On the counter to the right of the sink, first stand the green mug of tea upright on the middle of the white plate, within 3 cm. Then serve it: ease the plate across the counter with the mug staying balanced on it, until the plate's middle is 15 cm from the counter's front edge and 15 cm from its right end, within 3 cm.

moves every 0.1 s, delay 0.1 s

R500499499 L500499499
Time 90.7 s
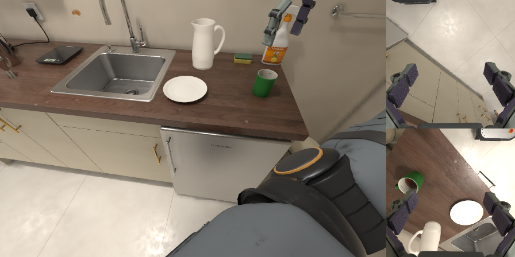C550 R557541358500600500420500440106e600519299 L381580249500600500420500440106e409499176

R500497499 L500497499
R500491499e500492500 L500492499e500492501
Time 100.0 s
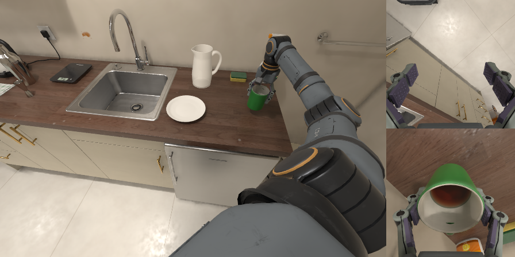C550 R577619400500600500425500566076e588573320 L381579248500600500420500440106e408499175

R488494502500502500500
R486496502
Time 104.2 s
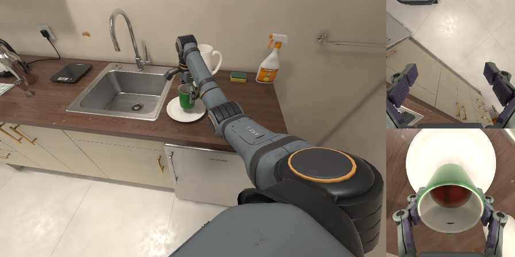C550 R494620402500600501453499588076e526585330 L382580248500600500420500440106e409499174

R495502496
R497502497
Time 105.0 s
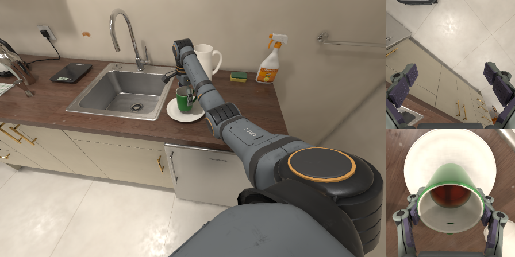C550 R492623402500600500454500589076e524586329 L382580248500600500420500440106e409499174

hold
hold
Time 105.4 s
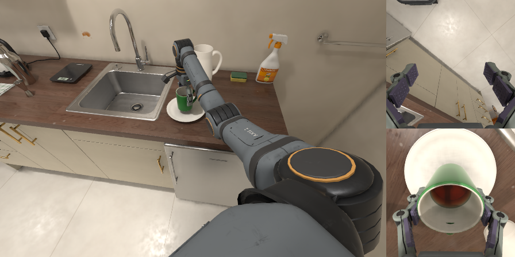C550 R492623401500600500454500589076e524586329 L382580248500600500420500440106e409499175

R502497499
hold
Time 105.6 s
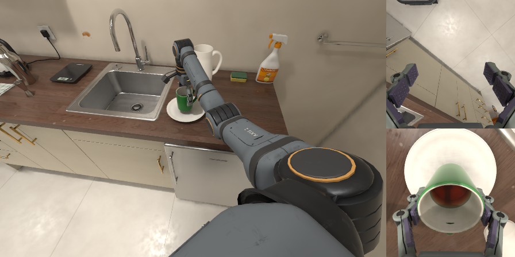C550 R492623401500600500454500589076e524586329 L382580248500600500420500440106e409499174

hold
hold
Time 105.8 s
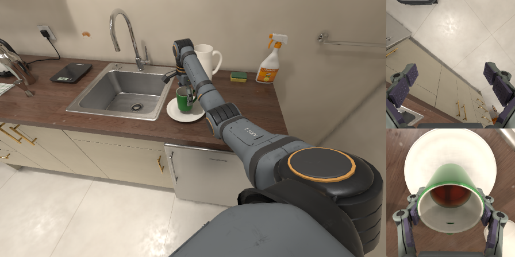C550 R492623402500600500454500589076e524586329 L382580248500600500420500440106e409499174

R501497498500501500500
R500499498
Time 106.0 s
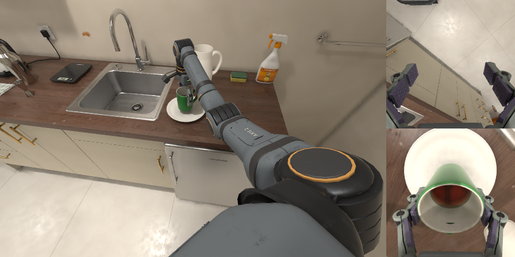C550 R492623402500600500454500589076e524586329 L382580248500600500420500440106e409499174

R500501498
R501502498500501501500
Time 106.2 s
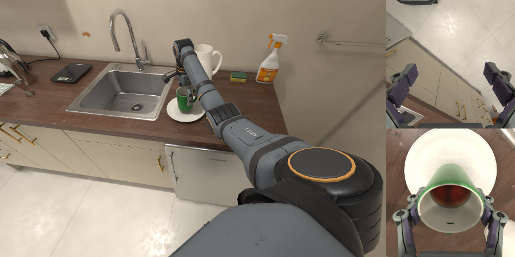C550 R492623401500600500455500589076e524586329 L382580248500600500420500440106e409499174

R501503499
R502502499
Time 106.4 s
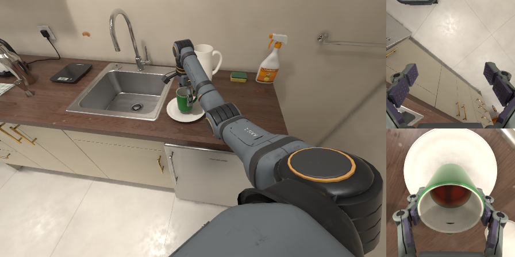C550 R492624401500600500455500589076e524586329 L382580248500600500420500440106e409499175

R501503499
R501503499
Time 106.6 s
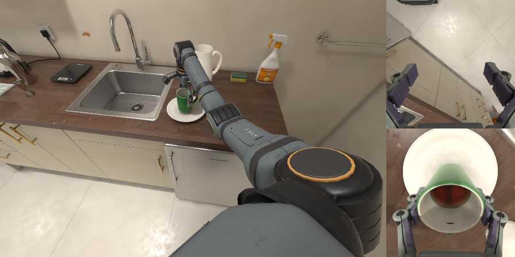C550 R492625402499600500456500590076e525586329 L382580248500600500420500440106e409499174

R501503499
hold
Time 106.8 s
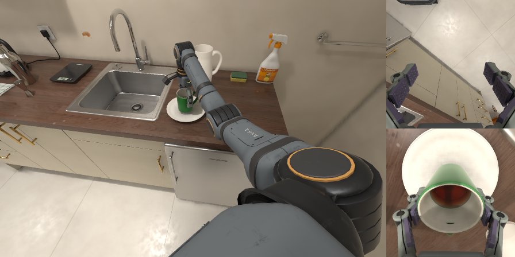C550 R492626402499600500456500590076e525587329 L382580248500600500420500440106e409499174

R501500498
R501500498
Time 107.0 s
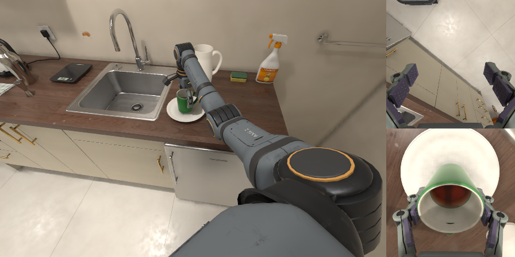C550 R492626402499600500456499590076e525587328 L382580248500600500420500440106e409499174

R501500498
R501500499
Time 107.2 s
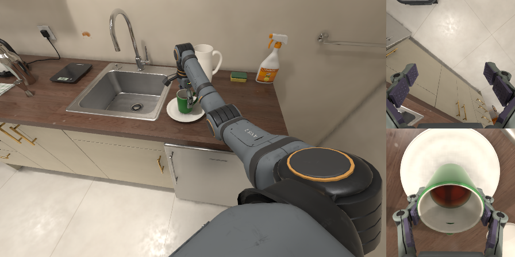C550 R492627402499600500456499590076e525587328 L382580248500600500420500440106e409499174

R500500499
hold
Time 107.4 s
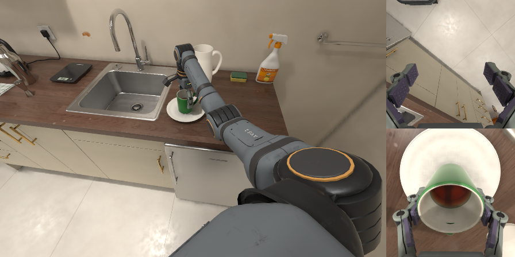C550 R492627402499600500456499590076e525587328 L382580248500600500420500440106e409499175

R500499498
R501499498
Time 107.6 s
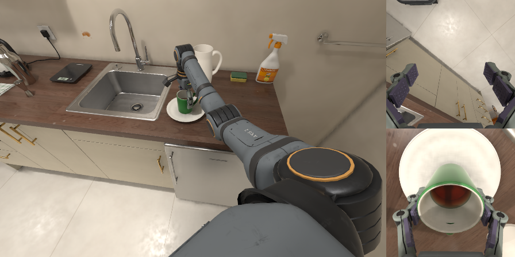C550 R492628402499600500456500590076e525587328 L382580248500600500420500440106e409499174

R501500498
hold
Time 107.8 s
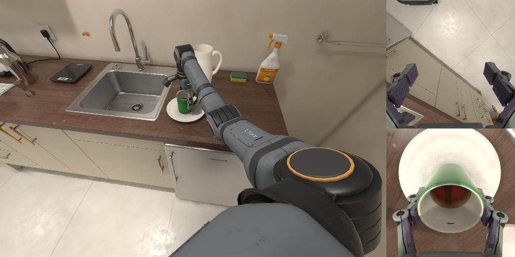C550 R492628402499600500456499590076e525587328 L382580248500600500420500440106e409499174

R501500498
R501501498
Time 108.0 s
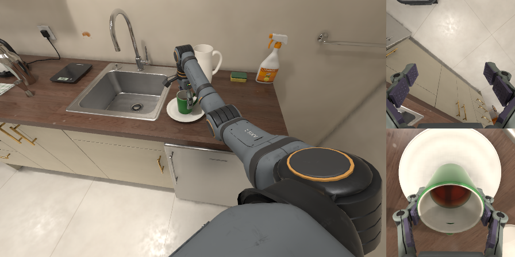C550 R492628402499600500456499590076e525587328 L382580248500600500420500440106e409499175

R501498499
hold
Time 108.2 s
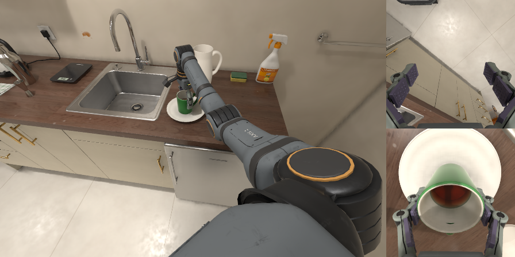C550 R492628402499600500456499590076e525587328 L382580248500600500420500440106e409499175

hold
hold
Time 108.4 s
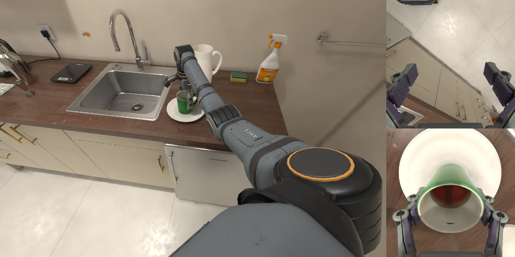C550 R492628402499600500456500590076e525587328 L382580248500600500420500440106e409499175

hold
hold
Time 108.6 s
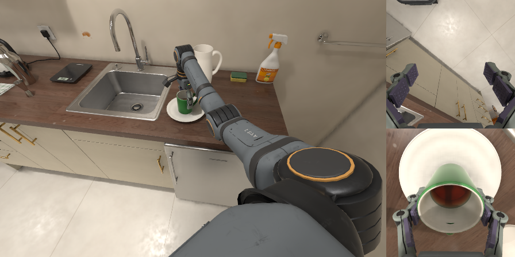C550 R492628402499600500456500590076e525587328 L382580248500600500420500440106e409499175

R501498498500500500514
R500499498500500500509
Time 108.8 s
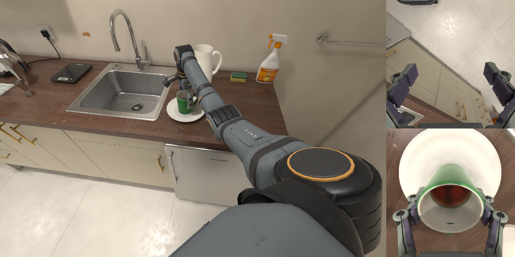C550 R492628402499600500456500590076e525587328 L382580248500600500420500440106e409499175

hold
hold
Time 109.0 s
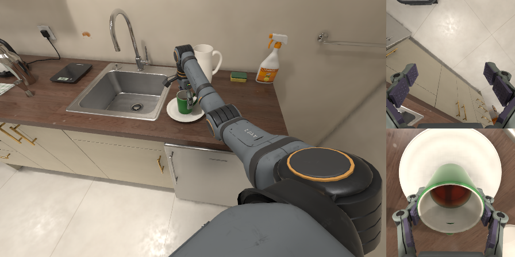C550 R492628402500600500456500590078e524587328 L382580248500600500420500440106e409499175

R501499498500500500520
hold
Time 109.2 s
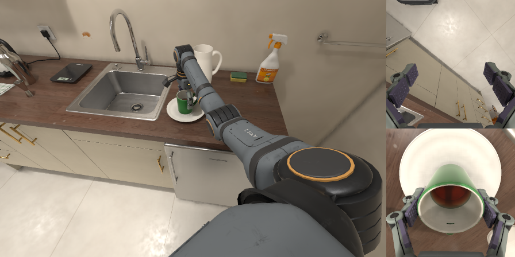C550 R492628402500600500456500590085e524587329 L382580248500600500420500440106e409499175

hold
hold
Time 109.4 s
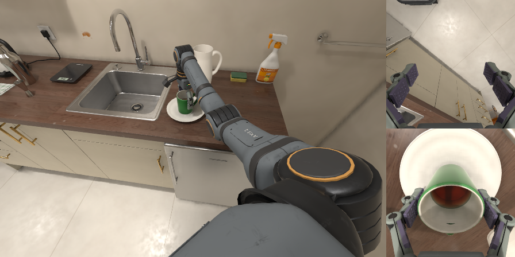C550 R492628402500600500456500590091e524587328 L382580248500600500420500440106e409499175

R501499499
hold
